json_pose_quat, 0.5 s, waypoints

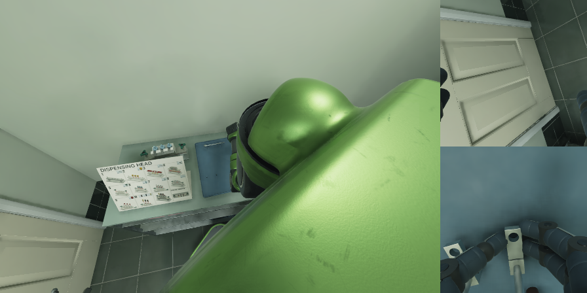R 325 -612 28, 4 3 -100, 77 64 5, 11, tips 0 -14 145, 12 14 146, -12 14 146. L 427 421 110, 68 18 -71, -68 -18 -71, 126, tips 0 75 145, 12 -74 147, -12 -74 147. Base. Head -52 55. Camera 77 -58 919, 35 -45 -82, -79 -61 0
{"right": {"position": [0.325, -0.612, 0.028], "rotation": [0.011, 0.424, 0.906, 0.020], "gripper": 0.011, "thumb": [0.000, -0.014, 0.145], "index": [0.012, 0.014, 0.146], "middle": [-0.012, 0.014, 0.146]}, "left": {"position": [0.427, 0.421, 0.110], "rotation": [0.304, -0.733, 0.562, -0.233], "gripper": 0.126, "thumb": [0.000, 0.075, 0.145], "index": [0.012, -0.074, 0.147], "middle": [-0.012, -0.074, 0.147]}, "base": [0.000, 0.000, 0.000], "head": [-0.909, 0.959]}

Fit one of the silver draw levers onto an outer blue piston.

{"right": {"position": [0.334, -0.603, 0.126], "rotation": [0.137, 0.368, 0.917, -0.075], "gripper": 0.000, "thumb": [0.000, -0.001, 0.139], "index": [0.012, 0.003, 0.142], "middle": [-0.012, 0.003, 0.142]}, "head": [-0.907, 0.959]}
